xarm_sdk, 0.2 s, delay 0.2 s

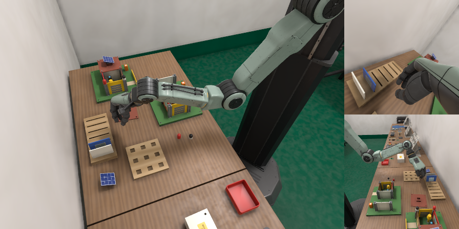R 560 -458 927, 18 -4 -98, -14 -99 1, 12, tips 20 41 148, 31 71 150, 8 71 150, -13 48 80. Base. Camera 914 95 1675, -52 -41 -75, -63 78 1
arm.set_servo_cartesian([560.4, -458.0, 927.1, 179.2, -10.9, -7.8])
arm.set_gripper_position(87)
arm.move_thumb(19.6, 40.5, 148.4)
arm.move_index(30.8, 71.4, 150.1)
arm.move_middle(8.5, 71.2, 149.6)
arm.move_ring(-13.5, 48.3, 79.6)
base.move(0.0, 0.0, 0.0)

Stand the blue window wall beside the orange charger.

arm.set_servo_cartesian([617.0, -465.0, 923.1, 179.6, -12.1, -23.7])
arm.move_thumb(19.7, 40.5, 148.3)
arm.move_index(30.4, 70.6, 150.1)
arm.move_middle(8.4, 70.6, 149.6)
arm.move_ring(-13.5, 48.3, 79.7)
base.move(0.0, 0.1, 0.0)
